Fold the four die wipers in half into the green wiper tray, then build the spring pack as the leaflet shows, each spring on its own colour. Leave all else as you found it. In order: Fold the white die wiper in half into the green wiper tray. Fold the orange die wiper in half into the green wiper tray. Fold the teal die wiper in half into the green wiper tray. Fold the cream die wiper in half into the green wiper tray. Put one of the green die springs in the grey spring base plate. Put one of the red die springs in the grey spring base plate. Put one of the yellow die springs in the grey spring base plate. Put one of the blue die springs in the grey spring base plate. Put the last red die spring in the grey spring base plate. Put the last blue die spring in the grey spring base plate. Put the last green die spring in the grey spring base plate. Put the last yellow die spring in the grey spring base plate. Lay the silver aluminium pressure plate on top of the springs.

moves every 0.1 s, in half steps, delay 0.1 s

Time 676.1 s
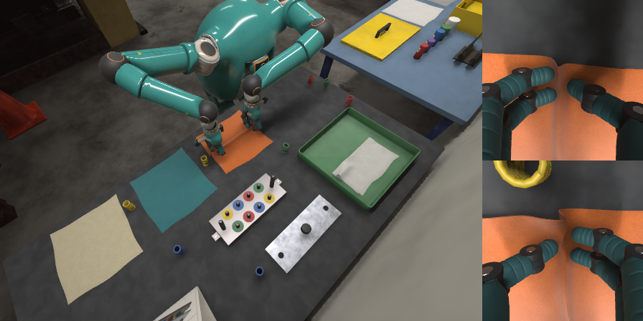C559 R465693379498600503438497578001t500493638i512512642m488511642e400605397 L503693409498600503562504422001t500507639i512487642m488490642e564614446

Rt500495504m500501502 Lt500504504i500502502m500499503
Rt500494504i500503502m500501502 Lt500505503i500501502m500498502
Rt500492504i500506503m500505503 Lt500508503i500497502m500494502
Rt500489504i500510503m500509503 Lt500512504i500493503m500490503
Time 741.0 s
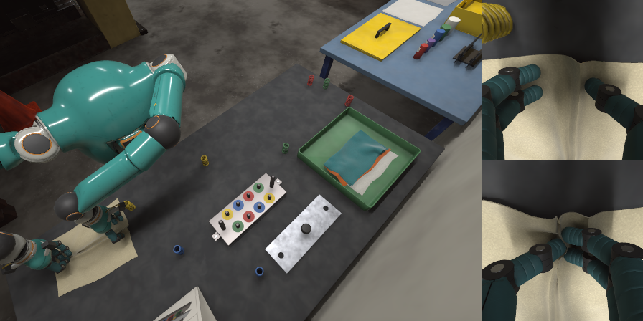C559 R345692275499600502439498579000t500495642i512507644m488508645e283602297 L384692299499600502548502412035t500528644i512475645m488476645e442618344

L497510506t500482495i500511497m500511497
Lt500491499i500506500m500506500
Lt500498501i500502501m500502501
Lt500503503i500500502m500499502
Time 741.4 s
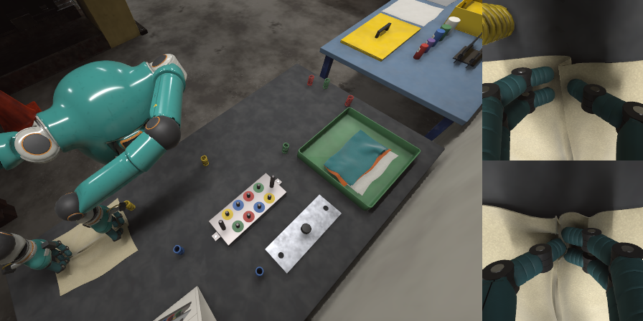C559 R345692275499600501439498579000t500495642i512507644m488508645e283602297 L384693300499600503548503412012t500514642i512484644m488486644e442618344

Li500499502
Lt500503502m500498502
Lt500505502i500497502m500496502
Lt500509503i500493502m500492502
Lt500512503i500490502m500489502
Lt500512503i500490502m500489502
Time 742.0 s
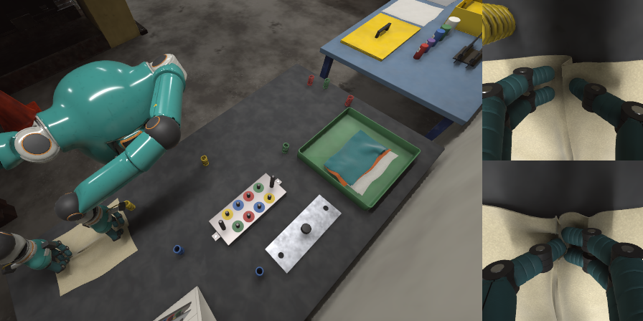C559 R345692275499600501439498579000t500495642i512507644m488508645e283602297 L384692300498600503548503412017t500516643i512483645m488483645e442618344

Lt500513503i500490502m500489502
Lt500513503i500491502m500490502
Lt500514503i500491502m500491502
Lt500511503i500494502m500494501
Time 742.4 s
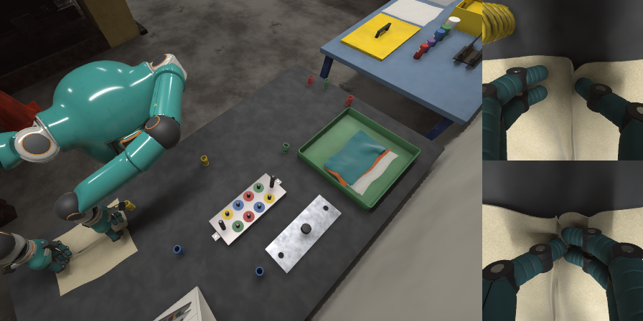C559 R345692275499600501439498579000t500495642i512507644m488508645e283602297 L384692300498600503548503412029t500522644i512477646m488476646e442618344

Lt500507502i500496501m500497501
Lt500497500i500503500m500504499
Lt500491498i500508498m500509498
Lt500484495i500513496m500514496
Lt500476490i500520494m500519494
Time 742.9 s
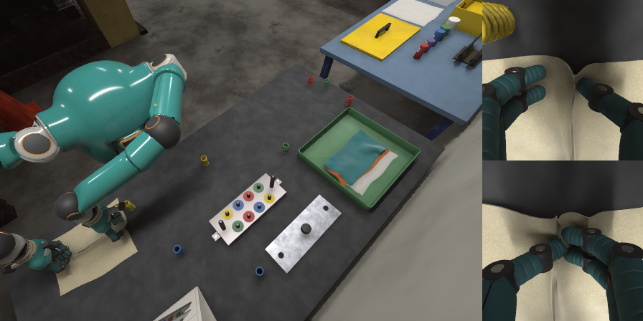C559 R345692275499600501439498579000t500495642i512507644m488508645e283602297 L384692300498600503548503412024t500519644i512477646m488479645e442618344

Lt500479490i500522493m500517494
Lt500488495i500516496
Lt500518509i500489505m500488505
Lt500517509i500488506m500489506
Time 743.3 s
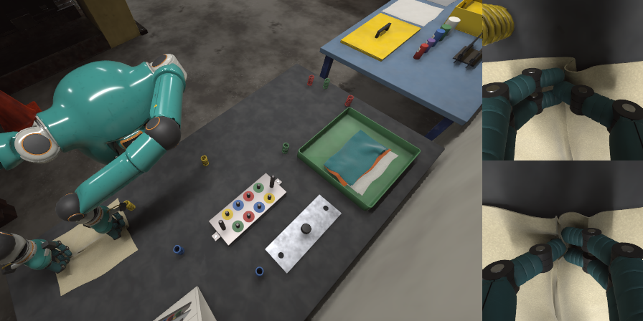C559 R345692275499600502439498579000t500495642i512507644m488508645e283602297 L384693300499600503548504412000t500500636i512494641m488494641e442618344

Lt500516508i500486507
Lt500512506i500488506m500493504
Lt500509504i500492503m500495502
Lt500502502i500500501m500501500
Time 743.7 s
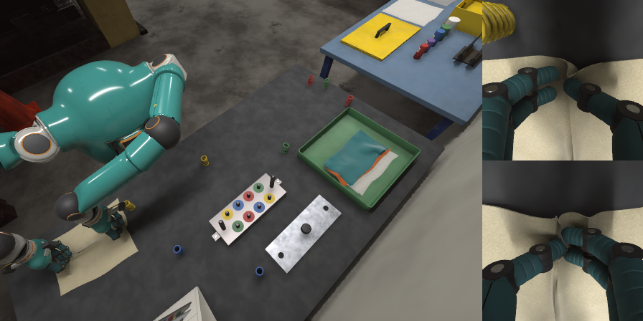C559 R345692275499600501439498579000t500494642i512507644m488508645e283602297 L384692300498600503548503412007t500510643i512487646m488486646e442618344

Lt500495499i500506498m500507498
Lt500489496i500511496m500512496
Lt500483491i500516493m500517493
Lt500482490i500519492m500516493
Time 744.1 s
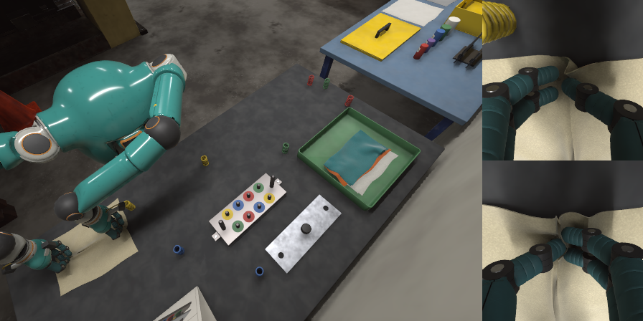C559 R345692275499600501439498579000t500495642i512507644m488508645e283602297 L384693300499600503548504412000t500502640i512494643m488495643e442618344

Lt500488493i500513495m500511495
Lt500493497i500509497m500508497
Lt500509507i500492504m500496504
Lt500507506m500497504
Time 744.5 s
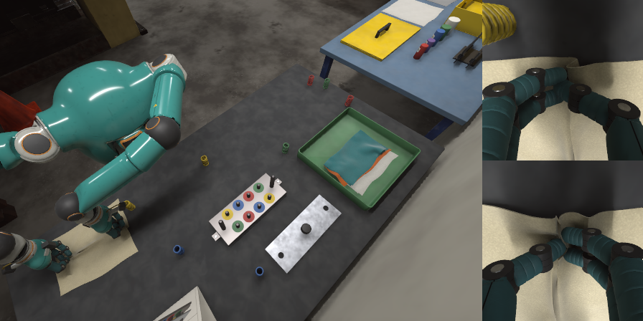C559 R345692275499600501439498579000t500495642i512507644m488508645e283602297 L384692300498600503548503412000t500503642i512494644m488495644e442618344

Lt500504505m500499503
Lt500500502m500501502
Lt500499502m500502502
Lt500498501m500503501
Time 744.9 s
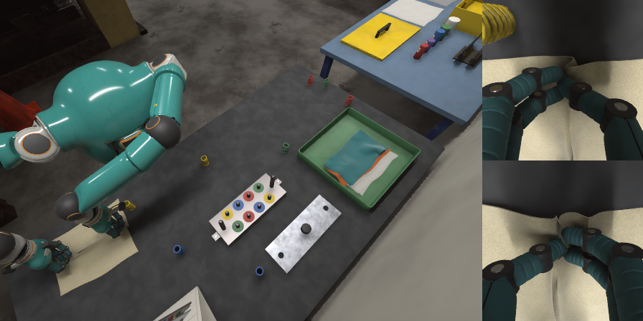C559 R345692275499600501439498579000t500495642i512507644m488508645e283602297 L384692300498600503548503412000t500503644i512490645m488495646e442618344

Lm500504501
Lt500498499i500501500m500502499
Lt500493496i500506498m500506497
Lt500497498i500505499m500503498
Lt500504500i500502500m500498500
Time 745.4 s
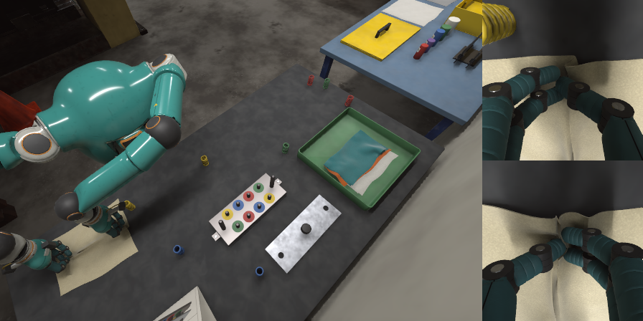C559 R345692275499600501439498579000t500494642i512507644m488508645e283602297 L384692300498600503548504412000t500502644i512492645m488495646e442618344

Lt500510501i500498501m500494501
Lt500511501m500493501
Lt500511502i500497502m500492502
Lt500510503i500496502m500492502
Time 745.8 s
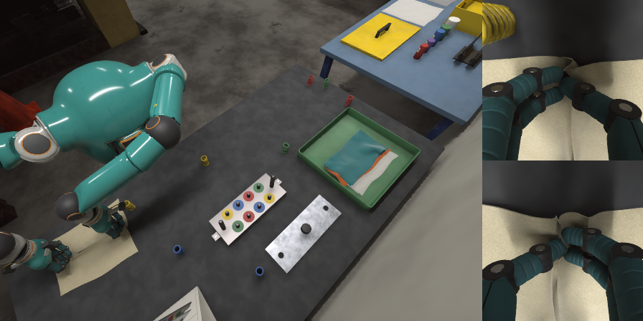C559 R345692275499600501439498579000t500494642i512507644m488508645e283602297 L384692300498600503548504412000t500507643i512492645m488493645e442618344

Lt500510503m500492502
Lt500514503i500492502m500489502
Lt500515503i500490503m500489502
Lt500517504i500487503m500487502
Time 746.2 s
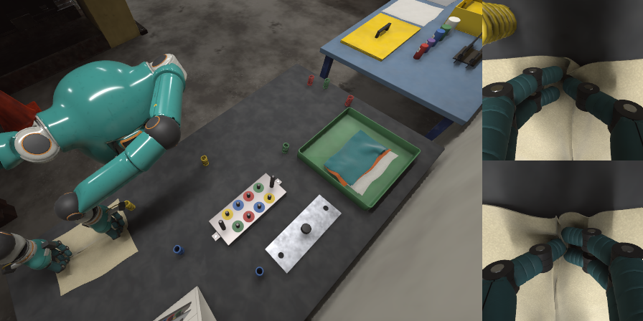C559 R345692275499600501439498579000t500494642i512507644m488508645e283602297 L384692300498600503548504412005t500511643i512491645m488488646e442618344

L502508498t500517504i500486503m500488502
Lt500519503i500484502m500487501
L502510498t500518503i500485502m500489501
Lt500519502i500484501m500489500
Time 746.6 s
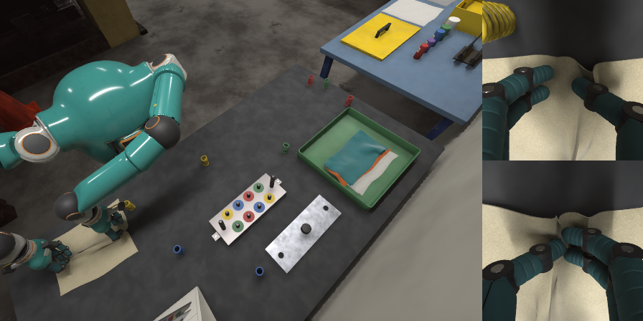C559 R345692275499600501439498579000t500494642i512507644m488508645e283602297 L384692300498600503548503412024t500519644i512480646m488476647e442618344

Lt500519502i500487501
Lt500520502i500486501m500493500
Lt500511502i500494501m500498500
L504510496t500496500i500506499m500507499
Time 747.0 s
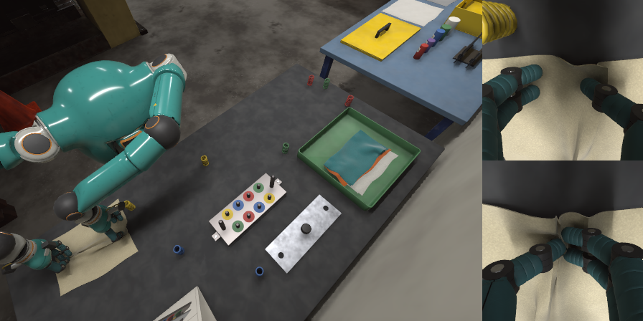C559 R345692275499600501439498579000t500494642i512507644m488508645e283602297 L383692300498600503548503412040t500527644i512471647m488468647e442618344

Lt500483496i500517496m500516496
Lt500474490i500525492m500524493
Lt500475490i500524493m500520494
Lt500486494i500514496m500511497
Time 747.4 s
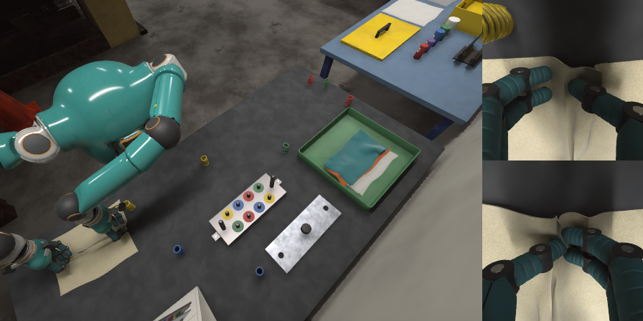C559 R345692275499600502439498579000t500495642i512507644m488508645e283602297 L384693300499600503548503412000t500505637i512490641m488489641e442618344

Lt500501502i500501501m500499501
Lt500514506i500490504m500489504
Lt500523508i500482505m500483505
Lt500522507i500480505m500483505
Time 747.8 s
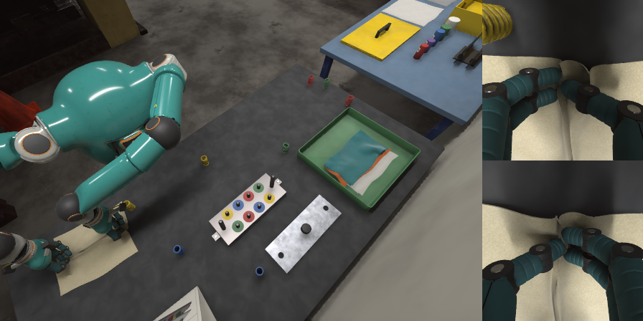C559 R345692275499600501439498579000t500495642i512507644m488508645e283602297 L384692300498600503548503412016t500516642i512484644m488482645e442618344

Lt500518505i500481504m500484504
Lt500517503i500485502m500487502
Lt500516503i500488502m500489502
Lt500516502i500490501m500491501
